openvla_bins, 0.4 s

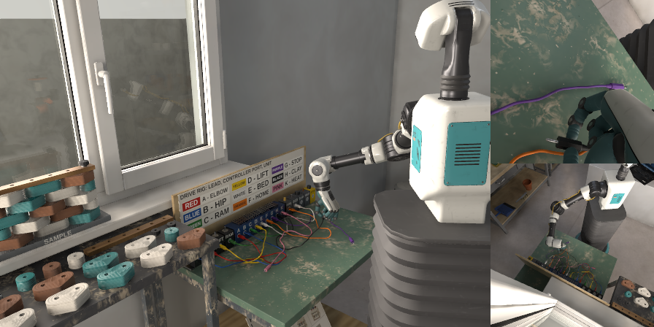R 320 233 1658, -34 84 42, 80 49 -35, 1, tips 17 34 107, 22 55 108, 7 45 62, -10 44 56, -22 42 51. Base. Camera 783, -4 -95 -30

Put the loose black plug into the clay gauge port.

138 111 162 151 44 112 0 128 128 128 128 128 128 128 128 128 128 128 128 128 128 128 128 128 128
